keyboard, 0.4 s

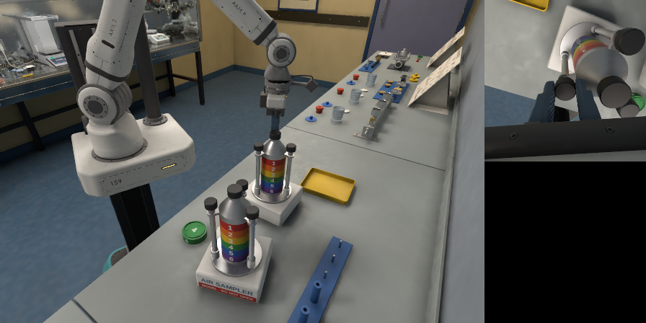R 92 376 713, 0 100 0, -17 0 -99, 25. Base. Camera 613, 0 56 83, 100 0 0

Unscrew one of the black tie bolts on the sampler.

> s1 q51 x8
